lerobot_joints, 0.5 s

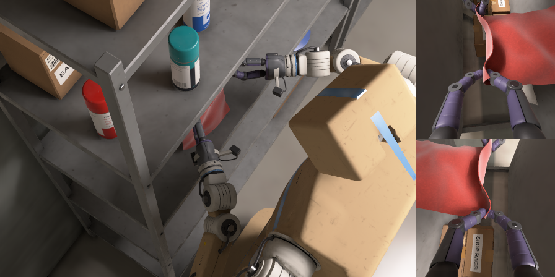R joints -13 32 -3 126 -24 -8 35, 421 -190 1172, 80 59 -7, 6 4 100, 0, tips 0 -7 147, 0 5 146. L joints 25 23 -74 116 30 -29 21, 422 -23 1170, 77 -64 -7, -5 5 -100, 0, tips 0 6 147, 0 -10 148. Torso joints 689. Camera 8 523 2578, 23 -34 -91, -83 -56 0
{"right_j1.pos": -13.5, "right_j2.pos": 32.2, "right_j3.pos": -3.1, "right_j4.pos": 126.1, "right_j5.pos": -23.6, "right_j6.pos": -8.4, "right_j7.pos": 35.3, "right_grip.pos": 0, "right_thumb_x.pos": 0.0, "right_thumb_y.pos": -6.7, "right_thumb_z.pos": 147.3, "right_index_x.pos": 0.0, "right_index_y.pos": 5.5, "right_index_z.pos": 146.1, "left_j1.pos": 25.0, "left_j2.pos": 23.3, "left_j3.pos": -74.0, "left_j4.pos": 115.9, "left_j5.pos": 29.8, "left_j6.pos": -29.1, "left_j7.pos": 20.7, "left_grip.pos": 0, "left_thumb_x.pos": 0.0, "left_thumb_y.pos": 5.8, "left_thumb_z.pos": 147.2, "left_index_x.pos": 0.0, "left_index_y.pos": -10.1, "left_index_z.pos": 147.6, "t1.pos": 689.0}

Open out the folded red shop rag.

{"right_j1.pos": -2.7, "right_j2.pos": 32.5, "right_j3.pos": -4.5, "right_j4.pos": 125.6, "right_j5.pos": -26.1, "right_j6.pos": -15.9, "right_j7.pos": 41.5, "right_grip.pos": 0, "right_thumb_x.pos": 0.0, "right_thumb_y.pos": 22.7, "right_thumb_z.pos": 129.1, "right_index_x.pos": 0.0, "right_index_y.pos": -32.3, "right_index_z.pos": 120.2, "left_j1.pos": 31.6, "left_j2.pos": 19.4, "left_j3.pos": -71.1, "left_j4.pos": 114.0, "left_j5.pos": 28.6, "left_j6.pos": -36.7, "left_j7.pos": 23.8, "left_grip.pos": 0, "left_thumb_x.pos": 0.0, "left_thumb_y.pos": -22.6, "left_thumb_z.pos": 129.1, "left_index_x.pos": 0.0, "left_index_y.pos": 30.9, "left_index_z.pos": 119.6, "t1.pos": 688.7}
